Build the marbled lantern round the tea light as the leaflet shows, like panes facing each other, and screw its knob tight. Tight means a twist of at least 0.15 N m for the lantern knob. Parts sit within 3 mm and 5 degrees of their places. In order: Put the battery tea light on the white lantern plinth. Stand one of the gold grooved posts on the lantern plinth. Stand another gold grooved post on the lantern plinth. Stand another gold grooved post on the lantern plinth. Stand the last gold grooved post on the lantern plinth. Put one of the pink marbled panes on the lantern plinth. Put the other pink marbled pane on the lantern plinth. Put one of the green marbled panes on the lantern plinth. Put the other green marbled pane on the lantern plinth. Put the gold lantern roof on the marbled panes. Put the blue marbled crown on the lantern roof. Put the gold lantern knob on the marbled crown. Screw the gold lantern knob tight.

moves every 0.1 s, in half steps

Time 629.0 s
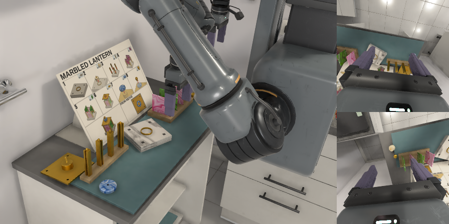C533 R557639595500600501450501413094e624555566 L517644479501600500451500413094e493539416

hold
B500500494
B502499480
B503499463
B504498449
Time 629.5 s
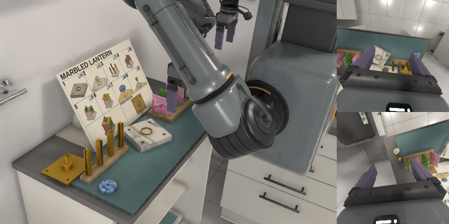C533 R569639598500600501443501418094e631555563 L520644485501600500444500417094e491539422

B504498441
B504498441
B504499450
B503499464
B501500482
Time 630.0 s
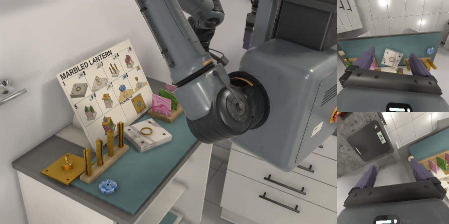C533 R598639600500600501429501429094e654555554 L529644498501600500430500429094e489539443

hold
hold
hold
hold
hold
hold
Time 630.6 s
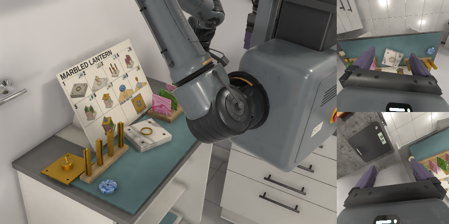C533 R598639599501600501429501429094e654555553 L529644498501600500430500429094e489539443

hold
R503500499499500502500
R505500499499498502500
R507500500500498504500
R509500501499498506500
R512502500497496505500e517506494
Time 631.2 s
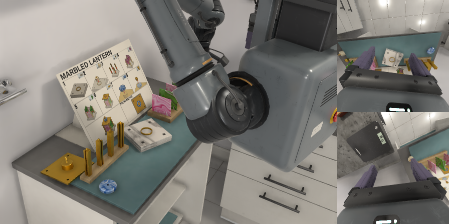C533 R599639599497600500430498428094e658557553 L529644498501600500430500429094e489539443

R513504498499494506500e518506492
R511504497498494508500e526512492
R512504495497494510500e527516493
R513506494496492511500e531520490
R511510493496490514500e533524491
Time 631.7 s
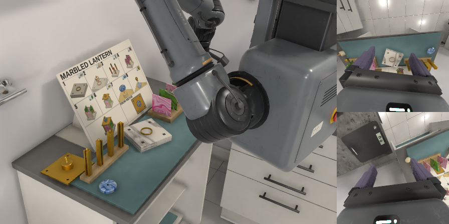C533 R603640598489599497436490424094e665561550 L529644498501600500430500429094e489540443

R508512491496490514500
R503512490496488514500
R500514488497484517500
R495514485496484519500
R487516483495482520500
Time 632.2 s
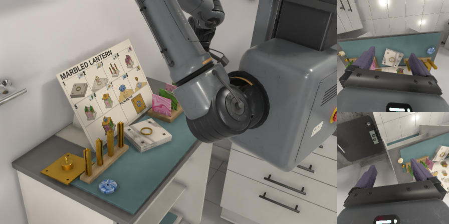C533 R603644595474596491448478417094e674570549 L529644498501600500430500429094e489539443

R479518481497478521500
R474518478499476522500e521550500
R466518476499474525500e516558505
R458516473498472527500e509556508
R450512471501470526500e503552511
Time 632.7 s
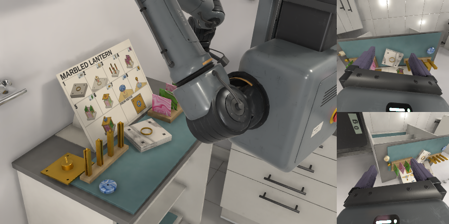C533 R594648589456588481476468408094e678584549 L529644498501600500430500429094e489540443

R443508467503468527500e495550513
R438504464503466527500e490548517
R434502462505464528500e483550522
R429498459507462527500e477546524
R428496456508460526500e469542526
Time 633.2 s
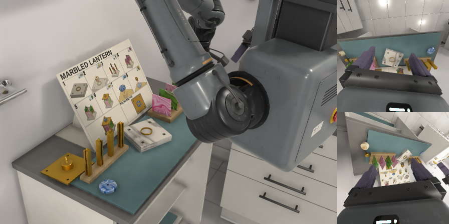C533 R576649578444576467517471406094e675598555 L529644498501600500430500429094e489539443

R432496454510460522500e465534528
R433494452511460520500e460524530
R432490449514458520500e453516533
R435486449515458518500e447514532
R440484447515456518500e445502531
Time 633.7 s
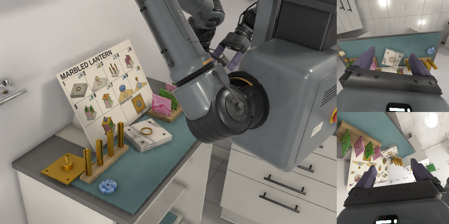C533 R557647564446570453557489419094e662605563 L529644498501600500430500429094e489539443

R445484448518456517500e445492531
R448482450522456515500e441482526
R455484449523456513500e442474524
R462482453523458513500e447470520
R468484459522460510500e447462516
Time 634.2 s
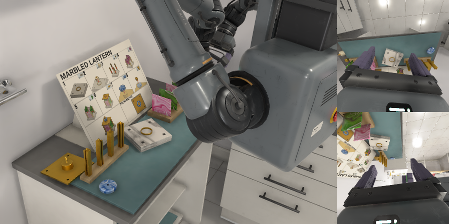C533 R544642550458573446586513450094e646599571 L529644498501600500430500429094e489539444

R474486464524460507500e446454513
R481486468527460506500e447454509
R485486473527462506500e454446504
R490490481526464503500e457440498
R496490486525466501500e459442495
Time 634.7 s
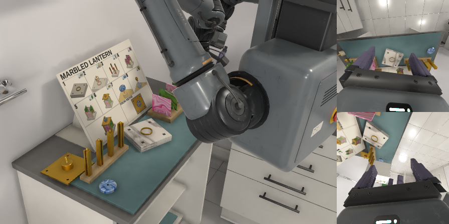C533 R539639542473584453596525490094e633585573 L529644498501600500430500429094e489539443

R500490493526468499500e466438492
R501490498526472499500e471436486
R505488503524474498500e475440483
R508488507523476497500e479442481
R509488512523478497500e485442478
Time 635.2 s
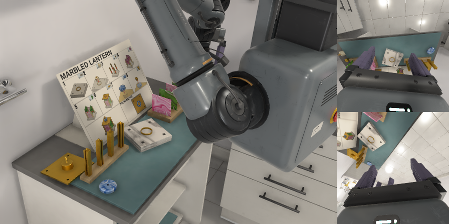C533 R540636542486594468595522523094e625568569 L529644498501600500430500429094e489539443

R510488515523480497500e486446476
R512486516521482496500e487450474
R512486519519484495500e489454475
R514486520517486494500e492458474
R512486519516488496500e493460475
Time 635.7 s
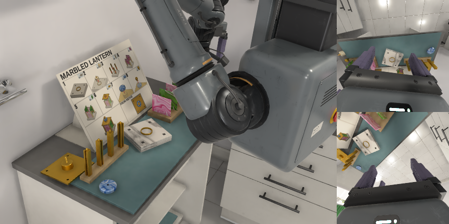C533 R543632546494599485590512542094e622555562 L529644498501600500430500429094e489539443

R512488516515490495500e495466476
R512488516514492496500e497470477
R510488515511494497500e499474481
R509488512509494496500e497478485
R508492509506496497500e498484487
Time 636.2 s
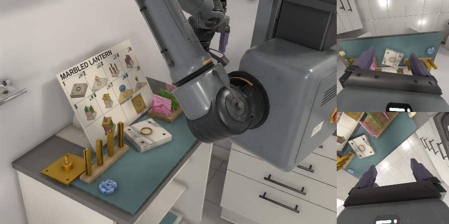C533 R546629551498600497587503550094e621547556 L529644498501600500430500429094e489539443

R507494508505498499500e500488488
R503496506503498499500
R501498503503498499500
hold
R501500498500500500500
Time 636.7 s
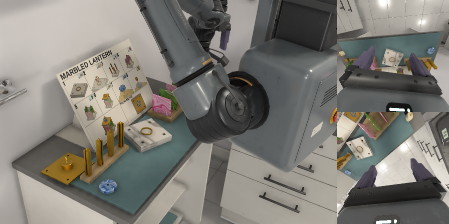C533 R547628552499600500586501551094e622545555 L529644498501600500430500429094e489539443

hold
hold
L473508491500482500460
L445516483500462500460
L425524478500448500460
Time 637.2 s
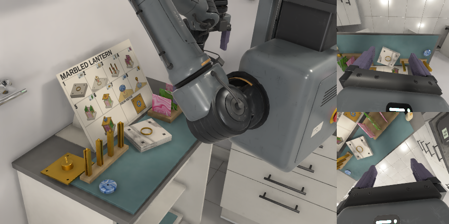C533 R547628552499600499586501551094e622545555 L523646496501600500441500420094e484541441

L413526475500438500500
L406528471500434500460
L402528469500434500466
L405528469499436502500e456524452
L409528471499436502500e464522454
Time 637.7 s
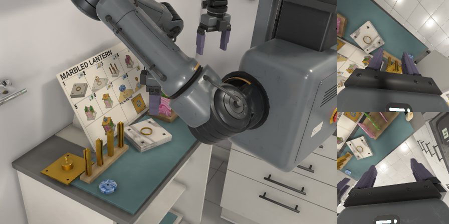C533 R547628552499600499586501551094e622545555 L498654488501600500499500400045e469549428

L407528474500434500500e464526454
L403528476502434501500e455544454
L404530475499436502500e451558453
L407532474499436502500e452568454
L411530474499434502500
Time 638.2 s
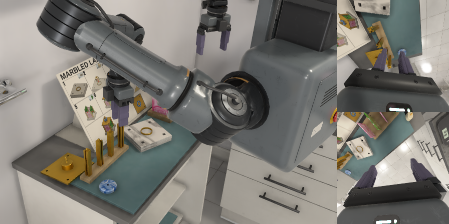C533 R547628552499600499586501551094e622545555 L472662481501600501558500419035e457562415

L415526475500436500500
L428522477502446501500
L443518479501460503500
L468510488499478502500
hold
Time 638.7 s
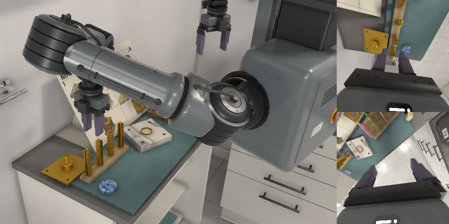C533 R547628552499600499586501551094e622545555 L454667476500600501588500452035e453570408

hold
hold
R506522522495516501460
R512546544488534505500
R514560556484546507500
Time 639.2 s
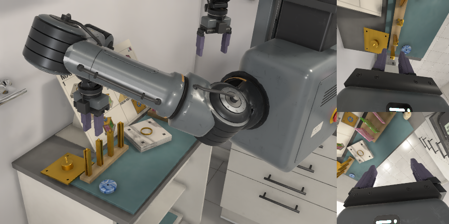C533 R548633557497600495592504540094e624550558 L454667476500600501588500452035e453570408

R513568565480554507500
R512576571478558506500
R512580576477556503500e523578536
R515578573477556500500e516578532
R517576570476556498500e513572526
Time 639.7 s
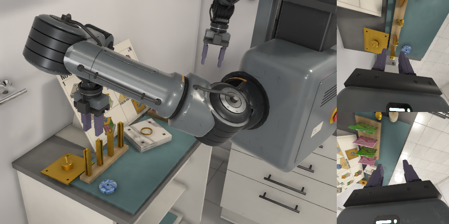C533 R552654576487597478598510485054e631570569 L455667476500600501588501452035e453570408

R517574570474556497500e504566521
R517578570472554496500e494566519
R514580568473550494500e483564518
R513584565474548492500
R513588558477542492500
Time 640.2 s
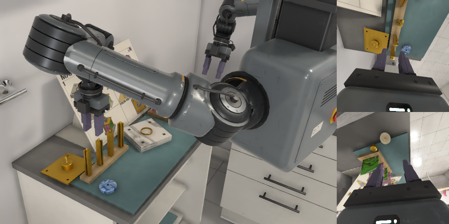C533 R557676596477590463578495438054e626588574 L455667476500600501588501452035e453570408

R511590550479536493500
R509580533487524495500
R505564519492512498500
R502536508
R499512502
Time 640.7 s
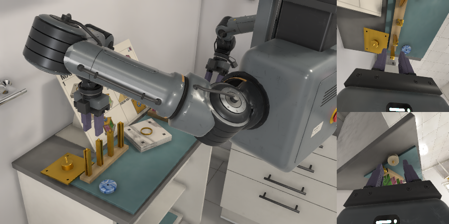C533 R559695604473586456564483425054e616601575 L454667476500600501588501452035e453570408

hold
hold
hold
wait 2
R498498499
hold
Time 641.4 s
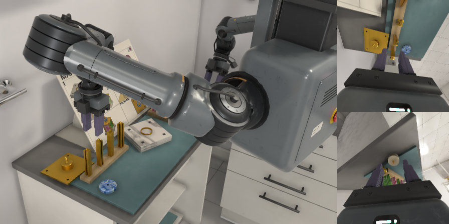C533 R559695604473586457565483425054e616601575 L455667476500600501588500452035e453570408

hold
hold
R493520489500496500500
R486538476500492500500
R485542473500492500500
R490536478
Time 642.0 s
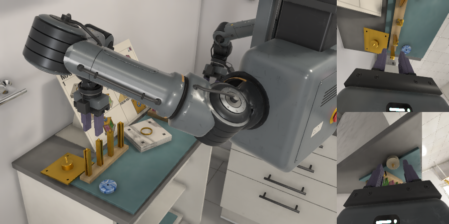C533 R556701600475586455568483429054e614604575 L454667476500600501588500452035e453570408

R494524487
R499512495
R498502499
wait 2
R500500500500500500460
R500500500500500500460
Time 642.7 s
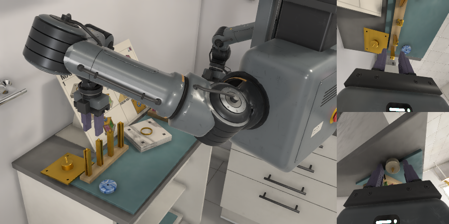C533 R555704598475586456568483429054e614606575 L455667476500600501588500452035e453570408

R500500500500500500460
hold
R500500500500500500460
R500500500500500500490
R500500500500500500490
R500500500500500500490
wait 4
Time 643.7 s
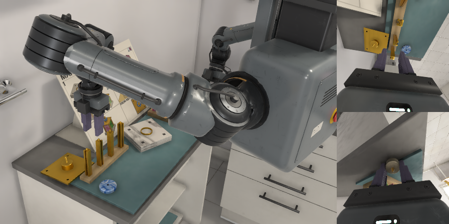C533 R555704598475586456568483429036e614606575 L455667476500600501588500452035e453570408

R496478491
R488456477503500499500
R476456454509496496500
R463466428512494495500e530470501
R458474416514494496500
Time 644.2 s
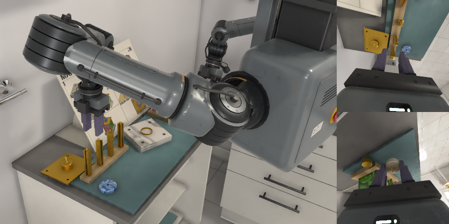C533 R549695585478590461570487429036e621600575 L455667476500600501588500452035e453570408

R459478419514494496500
R459480419515494495500
R453482418515494495500
R447480416512494495500e457484498
R444478417512494495500e444478498
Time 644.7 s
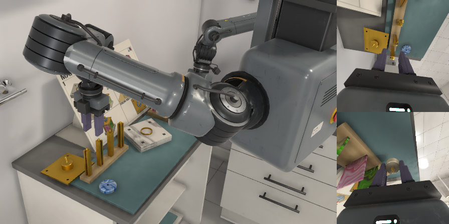C533 R536690562484595473573493432036e617596575 L455667476500600501588500452035e453570408

R440478424515492495500
R434480425515492495500
R430480430513494494500
R429480434513494494500
R424482440515494495500e392476459
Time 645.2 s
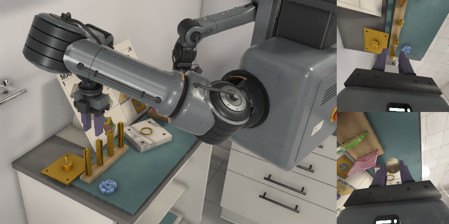C533 R517684542491599486577498436036e593591571 L455667476500600501588500452035e453569408

R422484444515494495500e391476449
R422486446514492492500
R423492449513492494500
R428512452513494494500
R440532456513496494500
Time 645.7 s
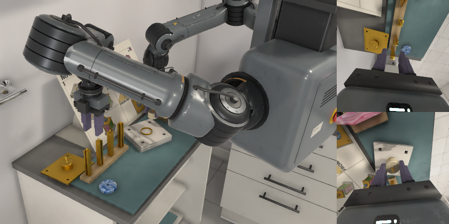C533 R496684528499600498581500441036e564588554 L455667476500600501588501452035e453570408

R461546471508496498500
R482550487
R496536500
R500518500500500500500
R500506500
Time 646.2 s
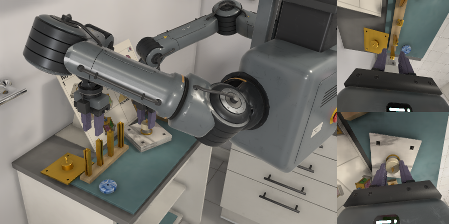C533 R492693525499600501582501442036e556595547 L455667476500600501588500452035e453570408

hold
hold
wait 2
R502508501
R503516499
R501516498
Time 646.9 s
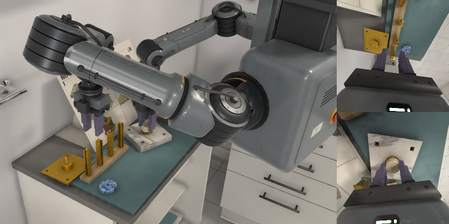C533 R493695525500600501582501442036e556596547 L455667476500600501588500452035e453570408

R500512500
R499510502
R499510502
R498506499
hold
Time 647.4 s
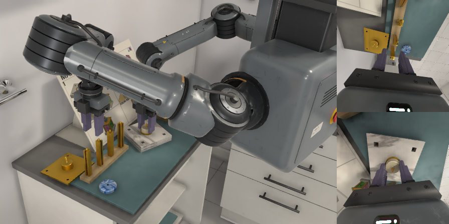C533 R492698525499600501582501442036e556598547 L455667476500600501588500452035e453570408

hold
hold
R500500500500500500520
hold
hold
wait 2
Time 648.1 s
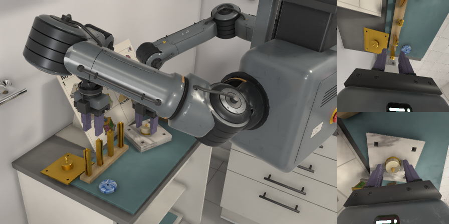C533 R492698525499600501582501442056e556598546 L455667476500600501588500452035e453570408

hold
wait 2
R500468500e503476502
R501436503500504500500e511456509 L502500504
R515428530500520500500e529458526 L513504521
R534440557500536500472e548462541 L526512543
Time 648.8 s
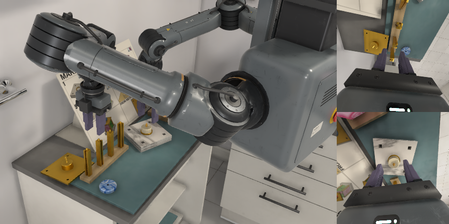C533 R495685529499600501575501434056e559591549 L456668479500600501588500452035e453569410

R550454577500548500500e560466548 L540518567
R555468585498556499500e563460543 L546518580
R558476591498558499500e567472543 L549516583
R562480593500558500500e574488545 L547512578
R566484591500560500500 L542508563
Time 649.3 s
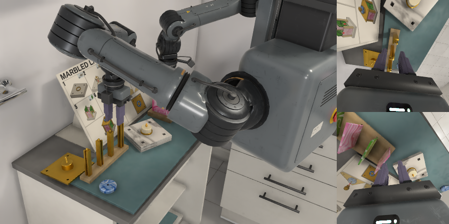C533 R511677554499600501530501405028e578583562 L469672500500600500588500452035e458572432

R566488586500560500500e571492534 L532506548
R565488584500558500500e564486525 L517504526
R564486585500558500500e563492522
R560486588500560500500e562498520
R557486586500558500500e556502516
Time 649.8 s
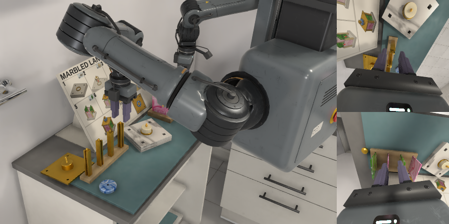C533 R529673578500600501473501404028e597581570 L472673505500600501588500452035e460573438

R551490576501548498500e544504512
R542496559501538498500e530506508
R522500534500520500500e516504504 L500500500
R506502510500506500500
hold
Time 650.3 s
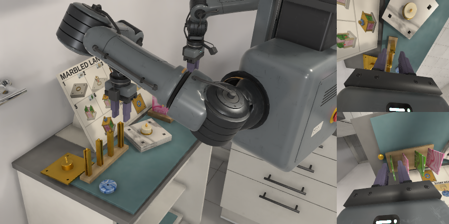C533 R536673589500600501451501413028e604582572 L472673505500600501588500452035e460573438

hold
L497520498500498500500
L493538496
L496544495500498500500
L499538497
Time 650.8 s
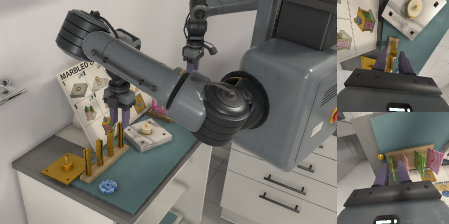C533 R536673589500600501451501413028e604582572 L472681504500600501588500453035e459577439

L501528498
L500514500
L498506499
hold
L500500500
L500500500500500500465
hold
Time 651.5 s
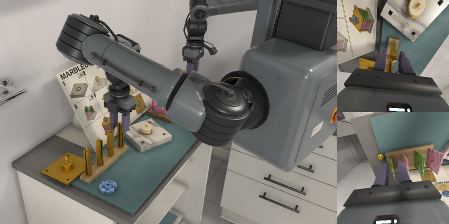C533 R536673589500600501451501413028e604582572 L472684504500600501588500453035e459579440

hold
hold
hold
hold
hold
hold
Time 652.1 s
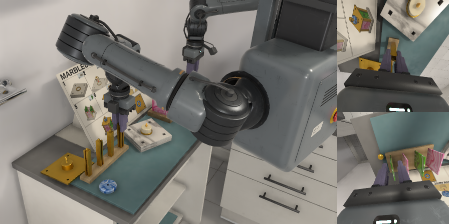C533 R536673589500600501451501413028e604582572 L472684504500600501588500453016e459579440

L501478503
L505456507500502500500
L518448529503510499500
L535450552505518499500
L546458568507524500500
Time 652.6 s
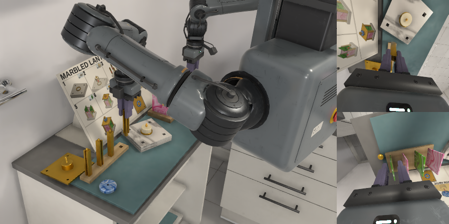C533 R536673589500600501451501413028e604582572 L477672512500600504583502445016e462574442

L550470577506526501500e543482554
L554482582506528501500e548488560
L556490583509530501500
L554502582511528502500
L549516575508526502500
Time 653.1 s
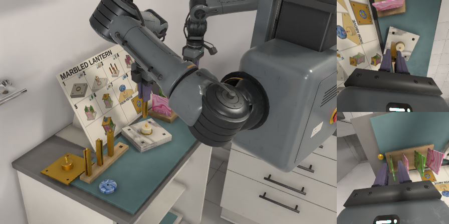C533 R536672589500600501451501413028e604582572 L492670535501599510565507425016e474572458

L534532549506518501500
L517538523504508500500
L504530505
L500516500
L500508500
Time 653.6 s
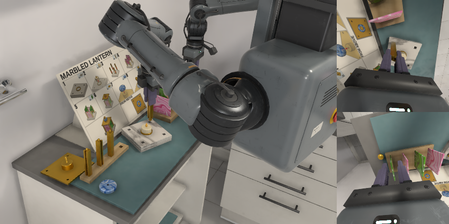C533 R536673589500600501451501413028e604582572 L495677539502599513561509421016e478578464

hold
hold
hold
L498502499500502500500
L499504502
L499508502
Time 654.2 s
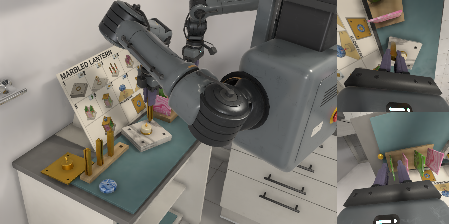C533 R536673589500600501451501413028e604582572 L495678540502599513560509421016e478578465

L500508500
L500506496
L499504490
L498504487
R501500498 L498502487497500501500
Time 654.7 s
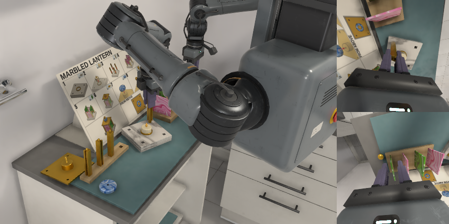C533 R536673589500600501451501413028e604582572 L495679538502599513560510421016e477578464

L500502493
L499504497
L500506507490500501500
L503508515485500503500
hold
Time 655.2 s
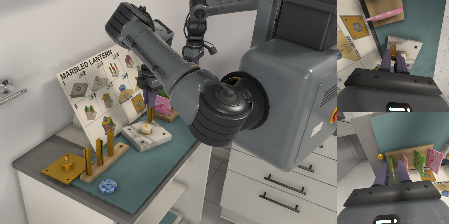C533 R536672589500600501451501413028e604582572 L495680540500600506560505420016e482580468

hold
hold
hold
L502502508493500500500
L504506514488500500500
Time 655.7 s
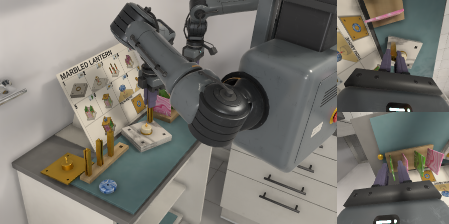C533 R536672589500600501451501413028e604582572 L495680541500600502560502420016e485580470

L503506511
L504506505500500500500
L501506503
hold
hold
hold
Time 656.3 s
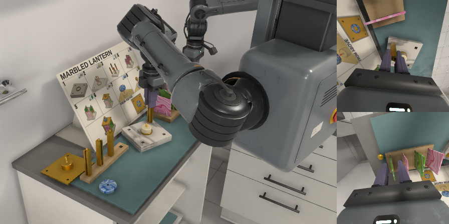C533 R536672589500600501451501413028e604582572 L496681541500600500560500420016e489582473

L502502501502500501519
hold
hold
hold
hold
